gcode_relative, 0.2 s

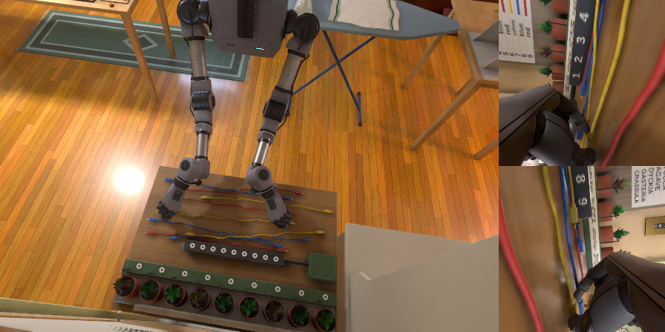R 721 -233 16, 30 -68 -67, 95 26 17, 11, tips 15 28 125, 22 65 126, 5 44 74, -11 40 66, -27 38 59. L 677 274 17, 9 73 -67, -98 -4 -17, 11, tips 15 -28 125, 22 -64 125, 5 -44 74, -11 -40 66, -27 -38 59. Base. Camera 1078 140 1158, -48 -4 -87, -15 99 3

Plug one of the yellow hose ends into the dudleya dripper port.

T1 G91 G1 X0.2 Y0.1 Z-0.6 A0.0 B0.0 C0.0 S10.8
T2 G91 G1 X0.1 Y-0.1 Z-0.6 A0.0 B0.0 C0.0 S10.8
